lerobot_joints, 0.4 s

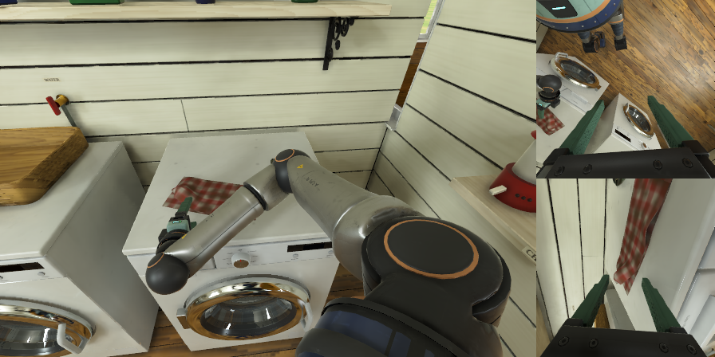R joints 72 35 -103 111 10 -112 28, 509 -261 908, 69 -62 -37, -28 25 -93, 60. L joints 133 38 -96 97 127 -105 63, 368 162 1182, 0 0 -100, 0 100 0, 80. Torso joints 331. Camera 94 -67 1362, 49 -60 -63, -78 -63 0
{"right_j1.pos": 72.3, "right_j2.pos": 35.3, "right_j3.pos": -102.8, "right_j4.pos": 111.2, "right_j5.pos": 9.6, "right_j6.pos": -112.3, "right_j7.pos": 28.5, "right_grip.pos": 75, "left_j1.pos": 133.0, "left_j2.pos": 37.8, "left_j3.pos": -96.0, "left_j4.pos": 97.4, "left_j5.pos": 126.9, "left_j6.pos": -105.4, "left_j7.pos": 63.0, "left_grip.pos": 100, "t1.pos": 330.9}

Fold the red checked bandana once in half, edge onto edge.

{"right_j1.pos": 90.5, "right_j2.pos": 29.6, "right_j3.pos": -129.6, "right_j4.pos": 117.1, "right_j5.pos": 31.6, "right_j6.pos": -115.1, "right_j7.pos": 57.2, "right_grip.pos": 75, "left_j1.pos": 132.8, "left_j2.pos": 37.9, "left_j3.pos": -96.1, "left_j4.pos": 97.8, "left_j5.pos": 126.8, "left_j6.pos": -105.2, "left_j7.pos": 63.2, "left_grip.pos": 100, "t1.pos": 332.8}
